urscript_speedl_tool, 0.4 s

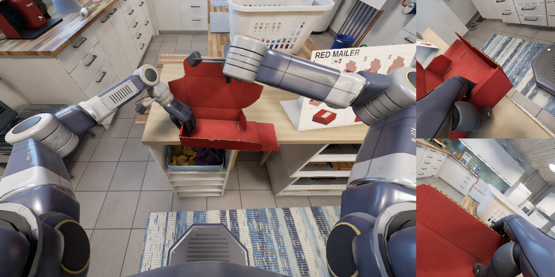R 67 292 480, 3 91 41, 7 -42 91, 36, tips 15 20 125, 21 72 126, 4 70 125, -12 71 122, -28 68 109. L -108 506 409, -6 100 2, -95 -6 30, 3, tips 17 -51 121, 21 -70 125, 4 -68 123, -12 -64 120, -28 -88 110. Base. Head 0 54. Camera 1424, 0 81 58, 100 0 0

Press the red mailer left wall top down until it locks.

speedl(in_tool([0.000, -0.001, 0.004, -0.70, 0.00, 0.00]), a=5) # right
rq_move(214) # right
set_thumb([0.002, 0.029, -0.007]) # right
set_index([-0.003, -0.023, -0.005]) # right
set_middle([0.000, -0.011, -0.002]) # right
set_ring([0.000, -0.016, 0.001]) # right
set_little([0.000, -0.007, 0.000]) # right
speedl(in_tool([0.000, 0.000, 0.000, 0.00, 0.00, 0.00]), a=5) # left
rq_move(255) # left
set_thumb([-0.003, 0.000, 0.000]) # left
set_index([0.000, 0.000, 0.000]) # left
set_middle([0.000, 0.000, 0.000]) # left
set_ring([0.002, 0.004, 0.000]) # left
set_little([0.000, 0.000, 0.000]) # left
set_base([0.000, 0.000, 0.000])
set_head([0.00, 0.00])
